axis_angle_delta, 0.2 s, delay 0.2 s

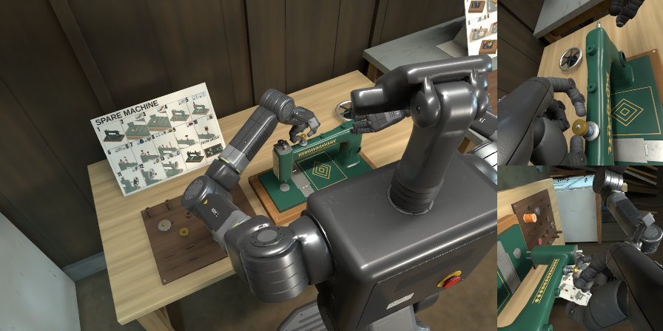R 400 -213 280, 66 32 -68, -27 94 19, 10, tips 15 29 124, 15 64 125, 6 43 75, -10 40 66, -22 39 59. L 472 -73 236, 0 0 -100, -47 88 0, 8, tips 9 -31 106, 27 -64 108, 6 -44 72, -10 -41 65, -21 -40 58. Base. Camera -245 318 1036, 64 -18 -75, -36 -93 -8

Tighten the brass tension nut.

right position: 0.0 0.0 0.0; rotation: -0.79 -0.61 0.04 0.1; gripper: 1.0; thumb: 0.0 0.0 0.0; index: -0.1 0.1 0.1; middle: 0.0 0.0 0.0; ring: 0.0 0.0 -0.1; little: 0.0 0.0 0.0
left position: 0.0 0.0 0.0; gripper: 0.4; thumb: 1.0 -0.4 -0.1; index: -0.8 0.5 -0.1; middle: 0.0 0.0 0.0; ring: 0.0 0.0 0.0; little: 0.0 0.0 0.0
base: 0.0 0.0 0.0
